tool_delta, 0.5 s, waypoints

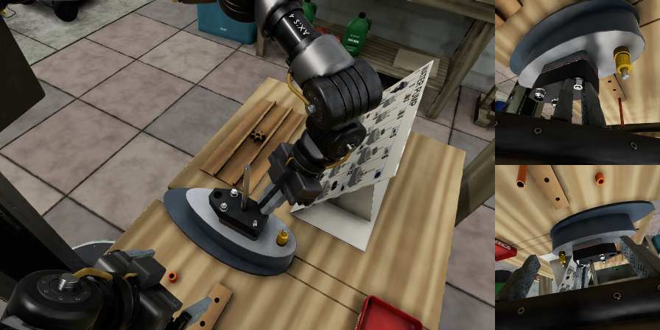R -87 477 160, 35 81 47, -80 0 60, 110. L 64 523 326, -45 88 -15, 30 0 -95, 12. Base. Camera 1468, 4 77 63, 100 -5 0

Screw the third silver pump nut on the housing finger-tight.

R500501500 L499499501522501542488 B500500500
